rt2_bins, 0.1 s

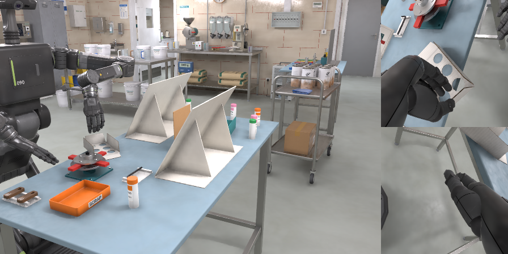R 269 -185 831, -5 -7 -100, 61 79 -8, 29, tips 55 104 74, 26 143 97, 5 153 102, -17 142 101, -40 124 84. L 367 66 935, -11 8 -99, -80 59 13, 12, tips 15 -33 124, 21 -60 126, 4 -60 125, -12 -61 122, -28 -63 109. Base. Camera 1470 -910 1380, -49 82 -30, 86 52 -1

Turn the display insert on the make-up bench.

0 128 128 128 128 128 128 178 128 128 128 128 128 128 128 128 128 128 128 128 128 128 128 128 128 119 128 128 137 223 128 128 128 128 128 128 128 128 128 128 128 128 128 128 128 128 128 128
